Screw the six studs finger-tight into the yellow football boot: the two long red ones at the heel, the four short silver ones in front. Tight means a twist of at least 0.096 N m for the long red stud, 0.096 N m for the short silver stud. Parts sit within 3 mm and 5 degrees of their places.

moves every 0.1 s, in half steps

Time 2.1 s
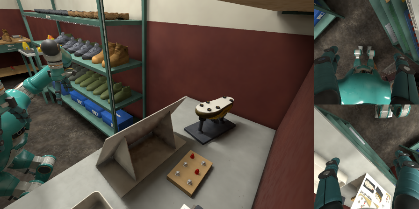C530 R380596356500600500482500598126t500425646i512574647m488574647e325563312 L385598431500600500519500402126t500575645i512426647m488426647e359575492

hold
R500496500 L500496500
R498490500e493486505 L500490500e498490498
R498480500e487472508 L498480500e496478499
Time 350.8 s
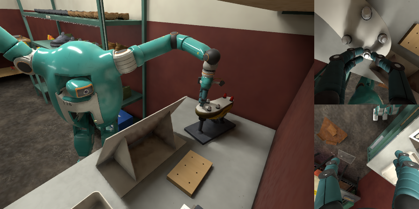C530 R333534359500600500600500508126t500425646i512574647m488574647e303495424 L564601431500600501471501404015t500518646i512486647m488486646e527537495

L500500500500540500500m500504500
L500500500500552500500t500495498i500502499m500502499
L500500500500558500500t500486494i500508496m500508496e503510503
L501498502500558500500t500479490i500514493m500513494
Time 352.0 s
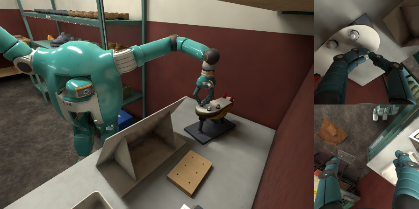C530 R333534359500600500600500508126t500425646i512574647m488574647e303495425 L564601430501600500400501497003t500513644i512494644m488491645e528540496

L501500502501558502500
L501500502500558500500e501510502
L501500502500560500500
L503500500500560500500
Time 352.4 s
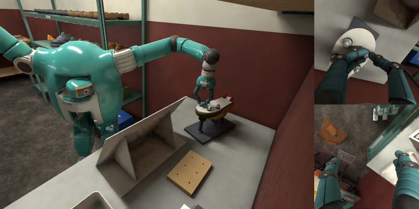C530 R333534359500600500600500508126t500425646i512574647m488574647e303495425 L564601430500600501412500547003t500513644i512494644m488491645e528542496

L503500500500558500500
L503500500500554500500e501508502
L503500500500534500500
hold
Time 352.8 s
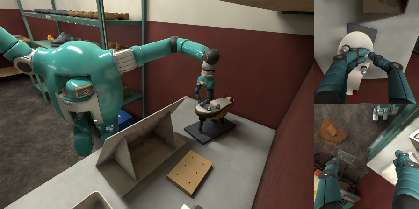C530 R333534359500600500600500508126t500425646i512574647m488574647e303495425 L564601431500600500431500572003t500513644i512494644m488492645e528543496

hold
L503500500500496500500t500485493i500507497m500511495
L503500500500488500500t500495498i500502499m500504498
L503500500500466500500t500501500i500499500m500499500
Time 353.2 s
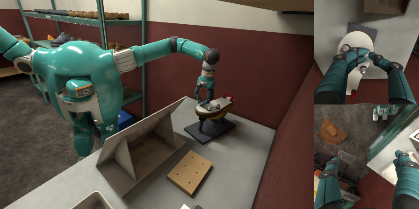C530 R333534359500600500600500508126t500425646i512574647m488574647e303495425 L564601430500600500426500567004t500514645i512494644m488491645e528542496

L503500500500442500500t500502500i500498500m500498500e499496498
L503500500500416500500t500503499i500496500m500497500
L503500503500396500500t500503500i500495501m500496500e497492500
L503500503500388500500t500507500i500487502m500490501
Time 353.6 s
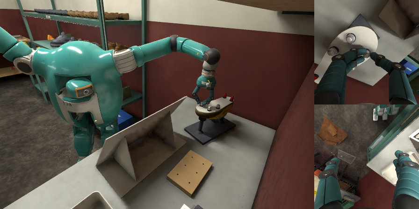C530 R333534359500600500600500508126t500425646i512574647m488574647e303496424 L564601430500600500400500509011t500517644i512491644m488487645e528541496

L501500502500388500500t500506501i500484503e500492500
L501500502502388499500t500504501i500483503
L500500500502390499500i500493501e499490498
L499502498500390500500i500500501
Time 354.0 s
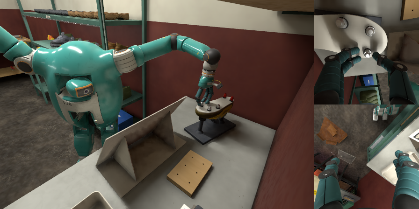C530 R333534359500600500600500508126t500425646i512574647m488574647e303495425 L564601431500600501421501439028t500522645i512476647m488480646e528539495

L499500498499394498500i500503499e497492500
L500498500499422498500i500503500
L501498502500452500500
L501498502500476500500
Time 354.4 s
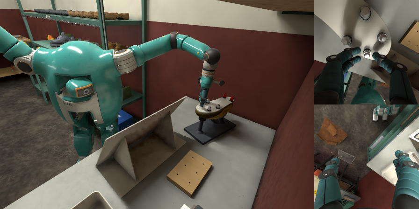C530 R333534359500600500600500508126t500425646i512574647m488574647e303495425 L564601431500600501471501404026t500522645i512479647m488479646e527537495

hold
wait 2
L499502498t500495500i500505500m500504501
L500504497
Lt500495500i500505500m500504500
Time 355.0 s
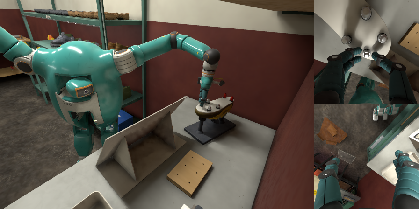C530 R333534359500600500600500508126t500425646i512574647m488574647e303495425 L564601430500600500472500404020t500519645i512482647m488481647e527537495

L500500500500502500500t500495500i500505500m500506500
L500500500500512500500t500495500i500505500m500506500
L500500500500524500500t500499500i500505500
L498500501500538500500t500498499i500502499m500501499e501508502
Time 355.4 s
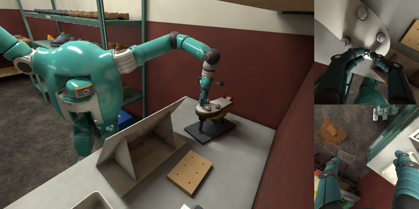C530 R333534359500600500600500508126t500425646i512574647m488574647e303495425 L564601430500600500463500407011t500516646i512487647m488487647e527537495

L498500501500552500500t500491496i500506497m500505497
L500502503500556500500t500482492i500511494m500511494
L498502501501556502500t500481491i500513494m500513494e501508502
L500500503501558502500t500481490i500511495m500513494
